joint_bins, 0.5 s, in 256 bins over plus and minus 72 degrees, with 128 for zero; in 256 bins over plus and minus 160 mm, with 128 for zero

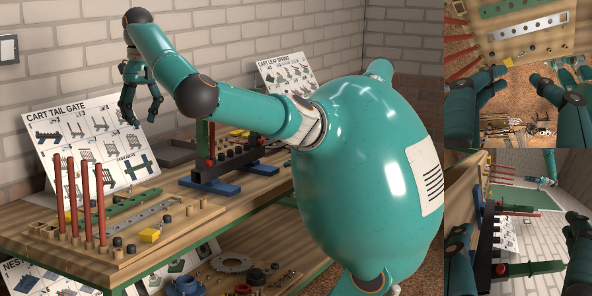R joints 79 96 -122 129 40 65 -9, 287 -174 962, 23 95 21, -24 -15 96, 126, tips 0 -75 146, 12 74 147, -12 74 147. L joints 140 108 -90 102 -66 115 -76, 364 444 1155, -1 0 -100, -22 -98 0, 31, tips 0 25 146, 12 -23 147, -12 -24 147. Torso joints 433. Base. Camera -721 1568 1523, 58 -77 -28, -80 -60 -1

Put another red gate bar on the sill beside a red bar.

128 128 128 128 128 128 128 255 128 128 128 128 128 128 128 128 128 126 131 128 125 126 128 125 62 128 128 128 128 128 128 128 128 128 128 128 128 128
